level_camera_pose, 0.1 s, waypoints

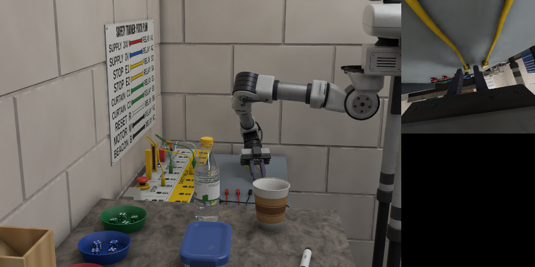R 216 620 1755, 10 61 -78, 99 0 13, 25. Base. Camera 641, 0 25 97, 100 0 0
R554655689510561422599500513025 B500500500

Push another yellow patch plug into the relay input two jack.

R554656688
